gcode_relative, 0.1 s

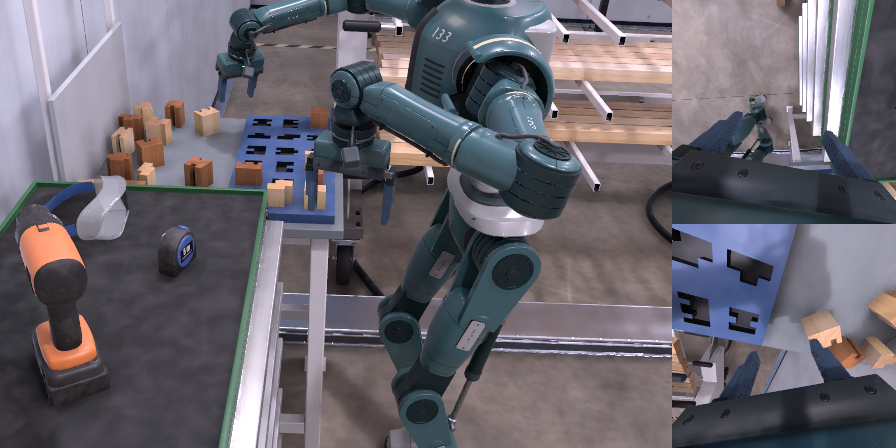R 525 -461 108, 14 -28 -95, 89 46 -1, 70. L 300 340 233, 0 0 -100, 94 -34 0, 110. Base. Camera 408 1358 825, -7 -85 -52, -100 6 4

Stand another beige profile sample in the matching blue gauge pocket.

T1 G91 G1 X16.1 Y0.6 Z-1.6 A0.1 B-0.3 C2.3 S69.5
